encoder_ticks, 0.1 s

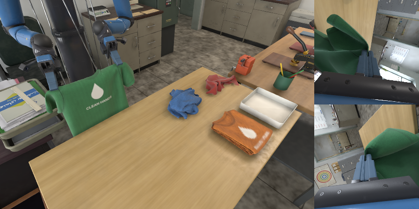R joints -7 -43 141 -31 -41 -55, 374 -256 241, 86 -23 -45, -43 12 -89, 3. L joints -57 -28 134 -47 -62 -38, 373 33 241, 88 -16 -45, 44 -8 89, 3. Torso joints 762. Base. Camera 1044 -333 650, -56 50 -66, 66 75 0
1970,1564,3649,1698,1583,1417,3,1402,1728,3576,1509,1338,1615,3,762,0,0,2048

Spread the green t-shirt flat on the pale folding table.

1969,1565,3665,1707,1567,1405,2,1401,1730,3592,1515,1325,1601,1,746,0,0,2048
